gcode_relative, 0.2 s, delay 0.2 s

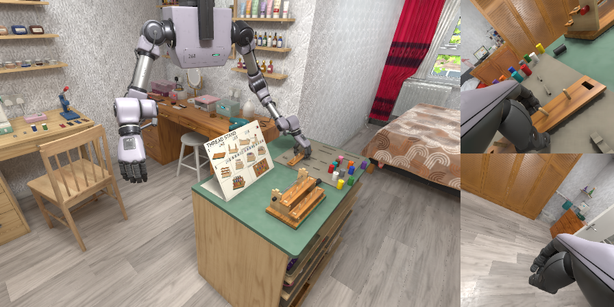R 530 -410 1058, 0 0 -100, 99 -14 0, 3, tips 15 37 125, 21 56 125, 5 55 125, -12 57 122, -30 57 109. L 281 542 765, 0 0 -100, -94 -35 0, 40, tips 15 -18 124, 23 -72 125, 5 -73 125, -13 -71 122, -33 -70 109. Base. Camera 1220 -452 1510, -77 40 -49, 46 89 2

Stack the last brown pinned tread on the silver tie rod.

T1 G91 G1 X0.0 Y0.0 Z0.0 A0.0 B0.0 C0.0 S4.0
T2 G91 G1 X0.4 Y0.9 Z8.9 A0.0 B0.0 C0.0 S22.3
T2 M100 (index) 0.0 1.8 -1.3
T2 M100 (middle) 0.0 1.8 -0.3
T2 M100 (little) 0.2 2.6 0.0
